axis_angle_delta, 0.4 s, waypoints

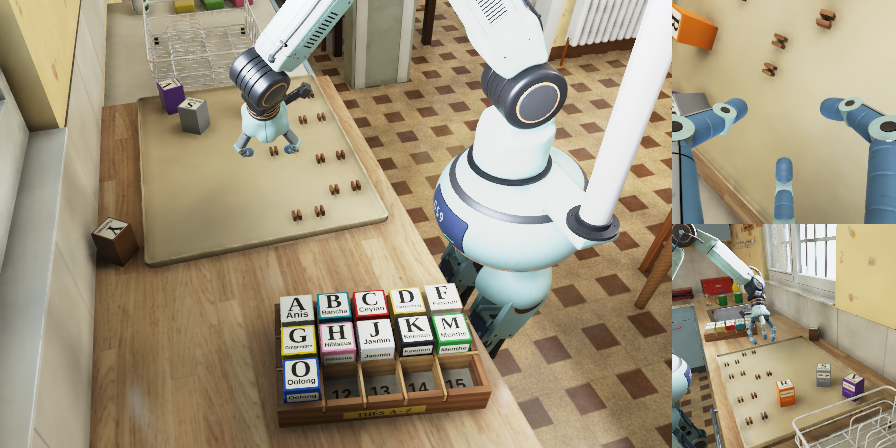R 446 -164 122, -9 -54 -84, 13 83 -55, 74, tips 0 -45 146, 39 22 147, -39 23 146. Base. Camera 577 780 764, -21 -70 -68, -96 28 0

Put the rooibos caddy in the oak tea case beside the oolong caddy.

position: -1.6 -15.0 0.0; rotation: -0.99 0.11 0.07 4.5; thumb: 0.0 0.0 0.0; index: 0.0 0.0 0.0; middle: 0.0 0.0 0.0
base: 0.0 0.0 0.0
